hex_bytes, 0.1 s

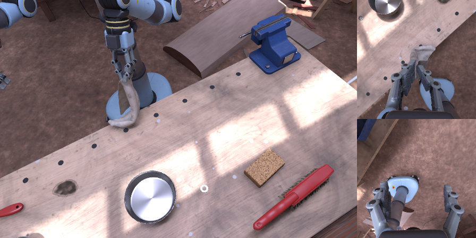R -752 646 602, 0 100 0, -96 0 28, 104. L -218 566 515, -8 90 -42, -96 5 27, 2. Camera 1626, -8 85 53, 100 9 0

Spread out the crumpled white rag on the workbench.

8007FF8008008008000007C971588980A76A811FFF
